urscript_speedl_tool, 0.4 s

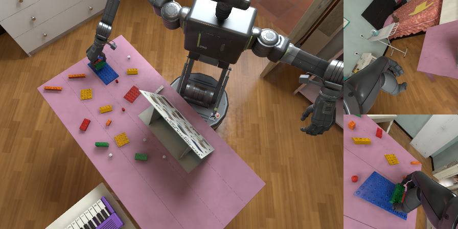R -394 1166 772, 0 100 -1, -74 0 -67, 38, tips 14 10 125, 14 82 125, 6 45 63, -11 43 56, -22 42 51. L 522 813 289, 0 100 0, 9 0 100, 26, tips 15 -26 124, 21 -67 126, 4 -67 125, -12 -68 122, -28 -70 109. Base. Camera 1223, 2 93 37, 100 -3 0

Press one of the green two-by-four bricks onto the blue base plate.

speedl(in_tool([-0.001, -0.002, 0.020, 0.00, 0.00, -0.02]), a=5) # right
rq_move(193) # right
set_thumb([0.000, 0.000, 0.000]) # right
set_index([0.000, 0.000, 0.000]) # right
set_middle([0.000, 0.000, 0.000]) # right
set_ring([0.000, 0.000, 0.000]) # right
set_little([0.000, 0.000, 0.000]) # right
speedl(in_tool([0.000, 0.000, 0.000, 0.00, 0.00, 0.00]), a=5) # left
rq_move(186) # left
set_thumb([0.000, 0.000, 0.000]) # left
set_index([0.000, 0.000, 0.000]) # left
set_middle([0.000, 0.000, 0.000]) # left
set_ring([0.000, 0.000, 0.000]) # left
set_little([0.000, 0.000, 0.000]) # left
set_base([0.000, 0.000, 0.000])
